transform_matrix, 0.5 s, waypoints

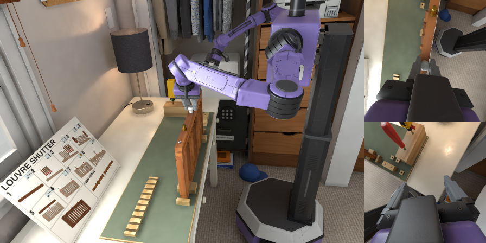R 532 -210 201, 32 50 -81, 76 -64 -10, 94. L 382 388 287, 9 -42 -90, -97 -22 1, 24. Base. Camera 5 1208 746, 40 -77 -50, -91 -41 -9
right matrix: 0.564 0.762 0.319 0.532 0.583 -0.641 0.499 -0.210 0.585 -0.095 -0.805 0.201; gripper: 0.094
left matrix: 0.203 -0.975 0.090 0.382 -0.881 -0.222 -0.418 0.388 0.427 0.006 -0.904 0.287; gripper: 0.024
base: 0.000 0.000 0.000

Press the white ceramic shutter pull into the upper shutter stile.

right matrix: 0.564 0.761 0.320 0.532 0.583 -0.641 0.499 -0.210 0.585 -0.095 -0.805 0.202
left matrix: 0.204 -0.974 0.095 0.383 -0.883 -0.226 -0.413 0.389 0.423 0.000 -0.906 0.283; gripper: 0.000
base: 0.000 0.000 0.001
